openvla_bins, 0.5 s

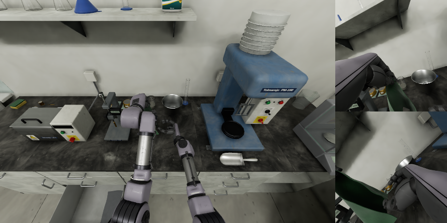R -35 85 802, -90 -23 36, 42 -65 63, 41, tips 15 20 124, 23 76 126, 5 76 125, -11 40 66, -27 38 59. L -107 -36 707, 20 21 96, 21 94 -25, 0, tips 11 -48 124, 21 -50 125, 5 -54 127, -12 -43 55, -28 -40 51. Base. Head 0 46. Camera 1625, 0 -70 -72

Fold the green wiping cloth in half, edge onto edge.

108 121 137 128 131 132 113 128 126 128 128 129 128 128 128 128 128 128 129 128 128 128 128 128 128 128 128 128 0 128 128 128 128 128 128 128 128 128 128 128 128 128 128 128 128 128 128 128 128
